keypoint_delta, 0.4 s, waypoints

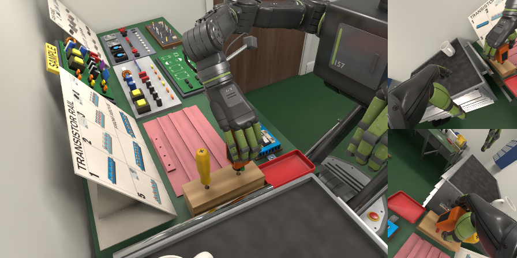R 57 447 436, 0 100 0, 49 0 -87, 68, tips 15 6 124, 21 88 125, 4 89 125, -12 89 122, -27 89 109. L 244 307 293, 0 100 0, 87 0 49, 96, tips 15 12 123, 21 -106 124, 4 -106 125, -13 -107 122, -28 -104 102. Base. Camera 1431, -7 68 73, 100 10 0

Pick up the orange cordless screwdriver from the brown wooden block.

R500500501508500485492500513t500508500i500491500m500491500r500494500l500492500 L500500500500500500500500500 B500500500
